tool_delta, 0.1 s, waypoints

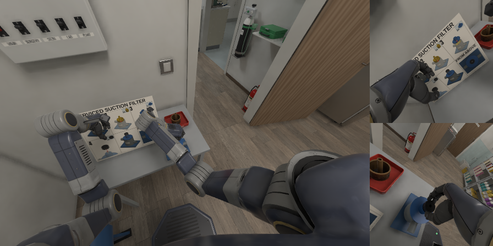R -53 605 384, 1 100 0, 93 -1 35, 27, tips 14 25 124, 24 68 125, 6 67 125, -10 43 56, -22 42 51. L -362 484 335, 0 100 0, 25 0 -97, 44, tips 15 -18 124, 23 -76 125, 6 -77 125, -10 -41 66, -21 -39 59. Base. Camera 750, 0 78 63, 100 0 0

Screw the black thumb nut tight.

R500500500501500499485t501505499i500498499m500498499r500500500l501499501 L501500500500500499501t500500500i501500500m500500500l500500499 B500500500
